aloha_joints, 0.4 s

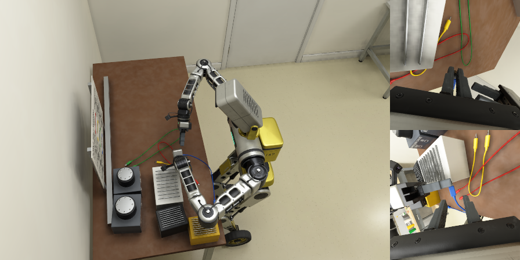R joints 98 68 -99 132 -75 45 -119, 354 -100 188, 15 68 -72, 1 -73 -69, 34. L joints 87 35 -93 113 -87 45 -101, 392 -41 149, 4 -67 -74, 6 -74 67, 7. Torso joints 402. Base. Camera 508 894 1704, -13 -57 -81, -99 16 5
[1.517, 0.608, -1.622, 1.972, -1.510, 0.784, -1.754, 0.06, 1.717, 1.190, -1.724, 2.308, -1.304, 0.780, -2.084, 0.31, 0.402, 0.000, 0.000, 0.000]

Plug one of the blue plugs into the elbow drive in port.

[1.482, 0.611, -1.597, 1.943, -1.455, 0.767, -1.879, 0.00, 1.693, 1.164, -1.723, 2.296, -1.318, 0.735, -2.078, 0.31, 0.403, 0.000, 0.000, 0.000]
